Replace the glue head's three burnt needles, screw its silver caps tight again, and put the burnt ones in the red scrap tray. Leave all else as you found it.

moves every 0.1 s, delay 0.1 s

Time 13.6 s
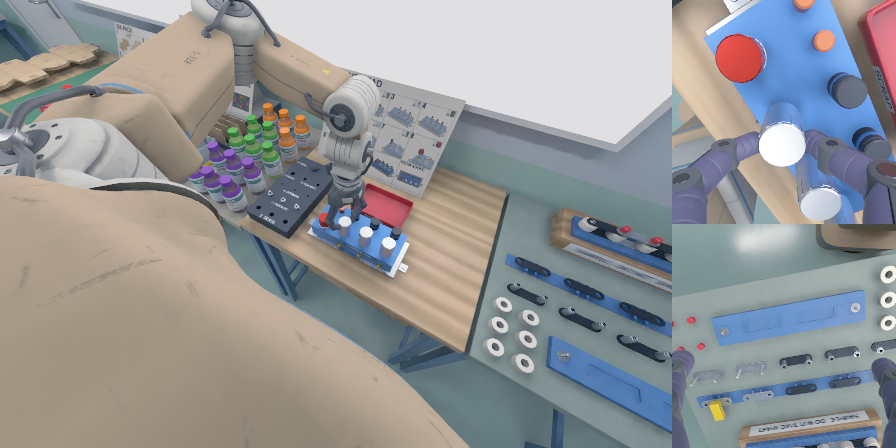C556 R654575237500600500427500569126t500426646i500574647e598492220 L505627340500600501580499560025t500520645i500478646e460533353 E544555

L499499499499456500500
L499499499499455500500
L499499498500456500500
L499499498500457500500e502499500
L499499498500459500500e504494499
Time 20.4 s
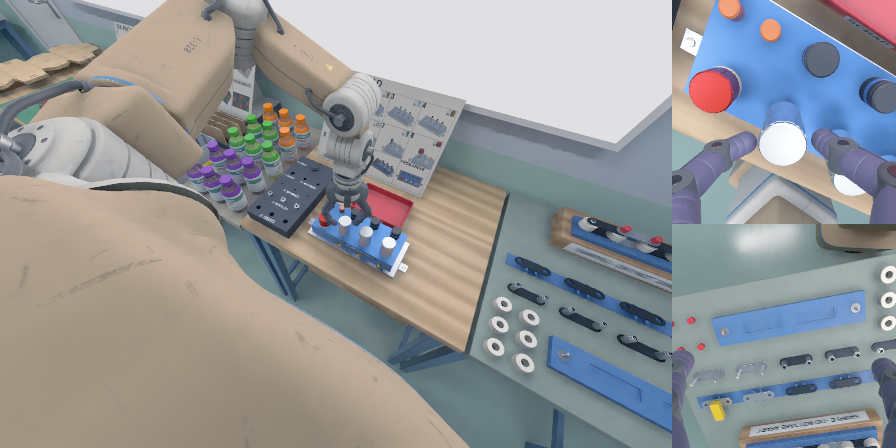C556 R654575237500600500427500569126t500426646i500574647e598492220 L505627339500600500600500491039t500528646i500472646e462527352 E544555

L499499499501546500500e502502500
L500499499500545500500e500504501
L499499499500543500500
L499499499500540500500
L499498499500538500500
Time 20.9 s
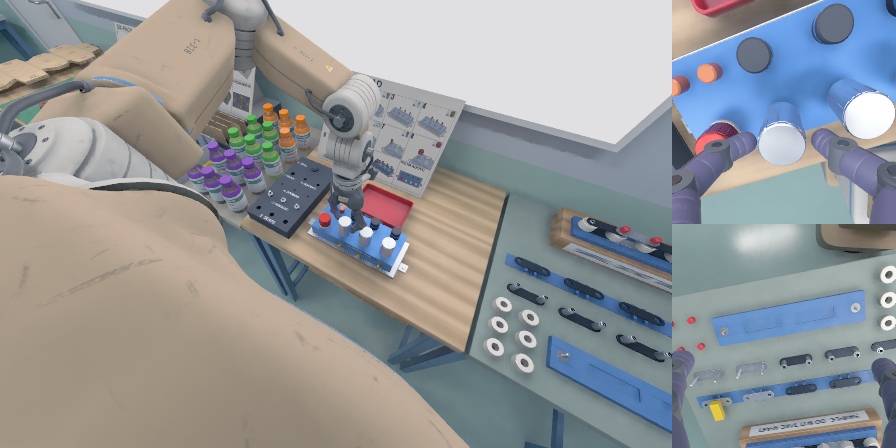C556 R654575237500600500427500569126t500426646i500574647e598492221 L505627339500600500562500421039t500528646i500472646e462527352 E544555

L499498499500536500500
L499499499500533500500
L499499499500531500500
L499498500500528500500
L499498500500524499500
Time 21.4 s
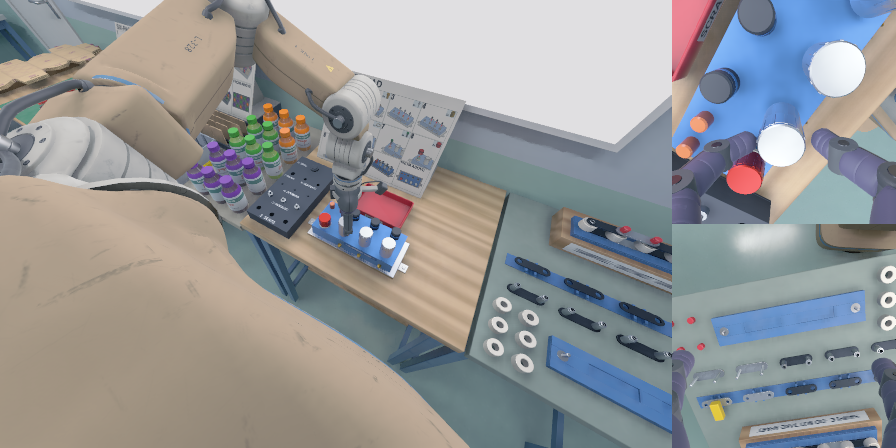C556 R654575237500600500427500569126t500426646i500574647e598492221 L505627339500600500504500400039t500528646i500472646e463526352 E544555

L499499500500515499500
L498499499
hold
hold
Lt500496500i500505500
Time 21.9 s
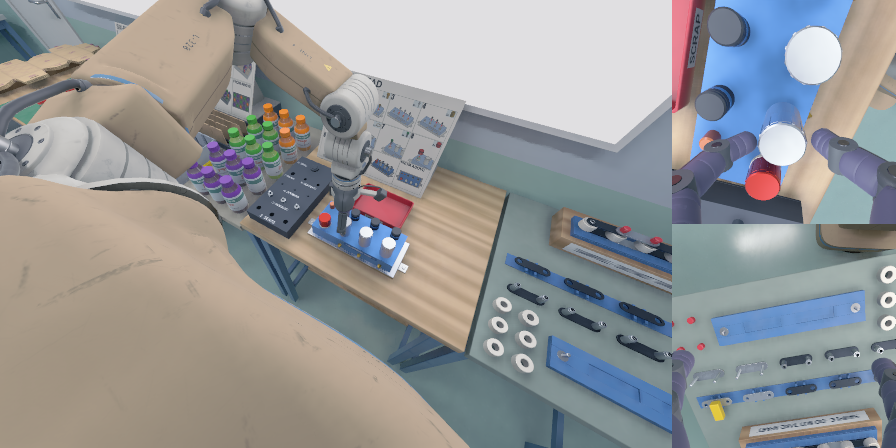C556 R654575237500600500427500569126t500426646i500574647e598492221 L505627339500600500482500402039t500528646i500472646e463525352 E544555

hold
Lt500496500
Lt500496500i500499500
Lt500496501i500499500
Lt500495499i500510498
Lt500481492i500531487
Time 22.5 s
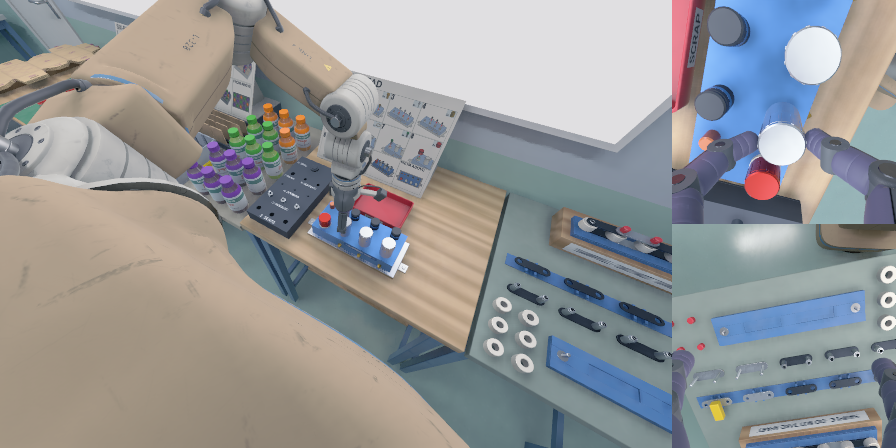C556 R654575237500600500427500569126t500426646i500574647e598492221 L505627339500600500482500402031t500522646i500474647e463525352 E544555

Lt500469483i500547473
Lt500466480i500549467
Lt500465480i500550467
hold
Lt500466481
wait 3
L500497500
hold
hold
L499497499500491500500
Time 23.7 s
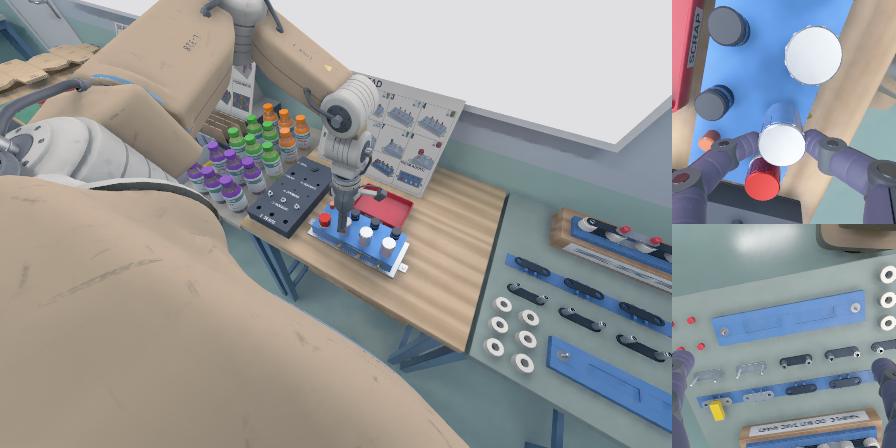C556 R654575237500600500427500569126t500426646i500574647e598492221 L505627339500600500482500402026t500520645i500478646e463525352 E544555

L499497499500481500500
L499496499500473500500e502499499
L499496499500468500500
L500496499500463500500
L500495499500461500500
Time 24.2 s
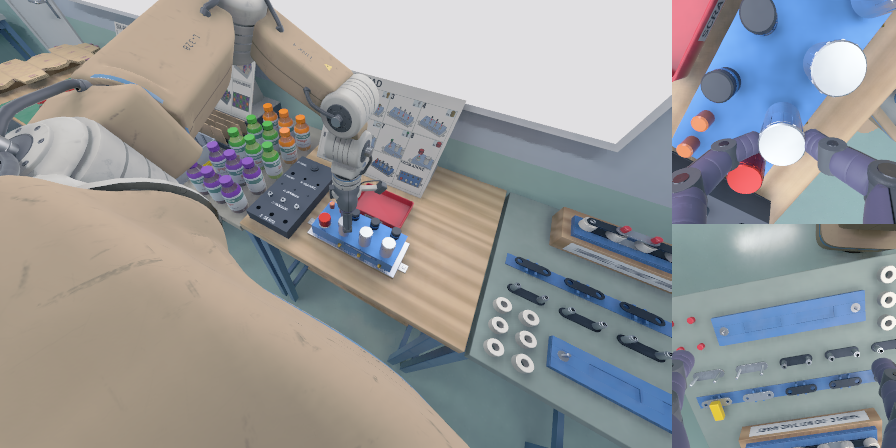C556 R654575237500600500427500569126t500426646i500574647e598492220 L505626339500600500516500401026t500520645i500478646e463525352 E544555

L500495498500459500500
L500495498500459500500
L500494499500461500500
L499494499500464500500
L499494499500469500500e500498500
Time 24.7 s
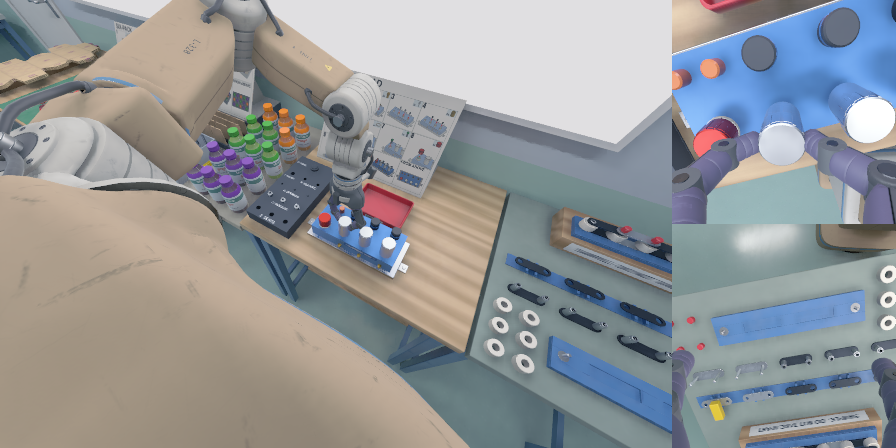C556 R654575237500600500427500569126t500426646i500574647e598491220 L505626339500600500576500435026t500520645i500478646e462528352 E544555

L499494499500476500500
L499494498500486500500
hold
L499494498500499499500
hold
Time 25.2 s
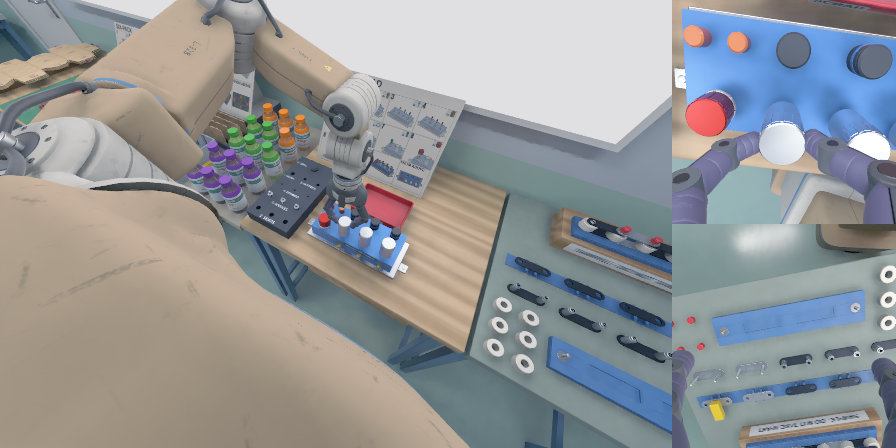C556 R654575237500600500427500569126t500426646i500574647e598491220 L505627339500600500594500465026t500520645i500478646e462528352 E544555

hold
L499494499500492500500
L500494499500482500500
L500494499500473500500
L500494499500468500500
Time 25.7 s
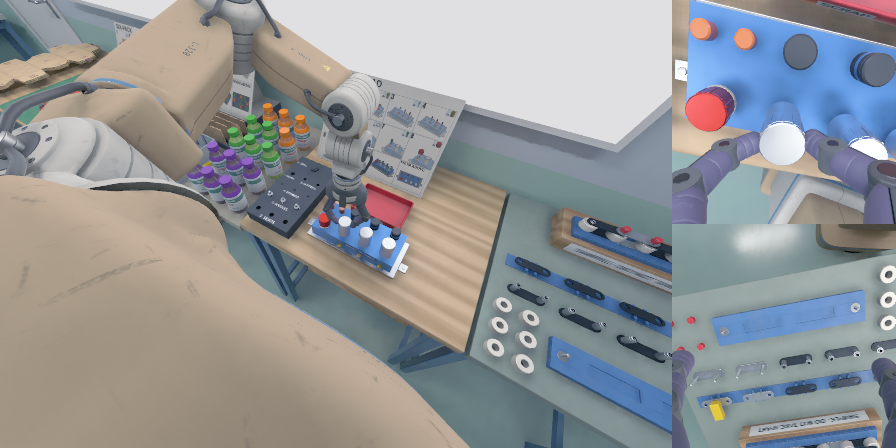C556 R654575237500600500427500569126t500426646i500574647e598491220 L505627339500600500598500481026t500520645i500478646e461529352 E544555

L500494499500463500500
L500494499500461500500
L499494499500460500500
L499494499501459500500e501499500
L499494499501461500500e501498500
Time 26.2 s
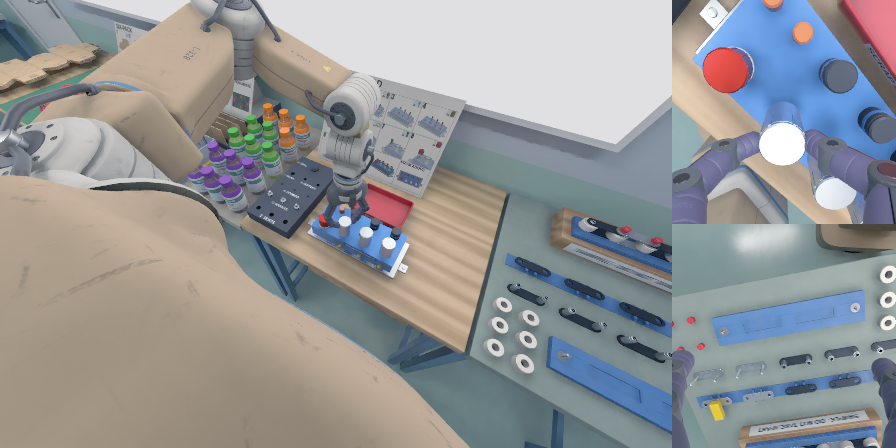C556 R654575237500600500427500569126t500426646i500574647e598492220 L505626339500600500592500539026t500520645i500478646e460531353 E544555

L499494499500464500500e500499500
L499494499500469500500
L499494499500476500500
L499494499500486500500
hold
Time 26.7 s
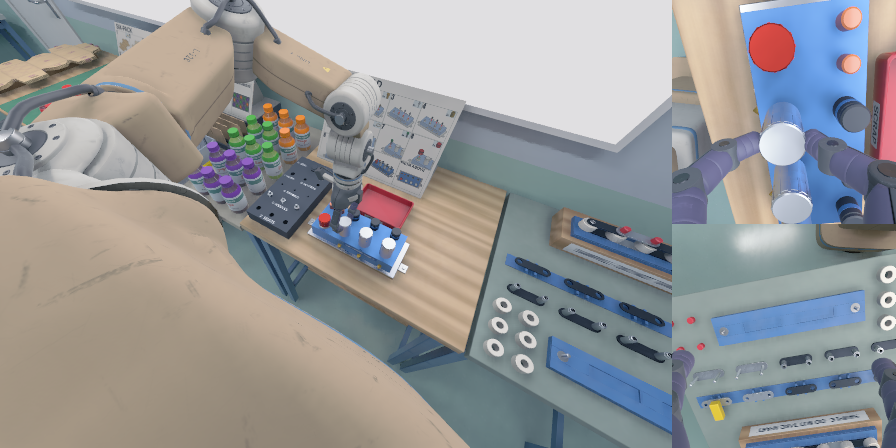C556 R654576237500600500427500569126t500426646i500574647e598492220 L505627339500600500552500585026t500520645i500478646e460532353 E544555

hold
L499494499501491500500
L499494499501480500500
L499494499500471500500
L499494499500466500500
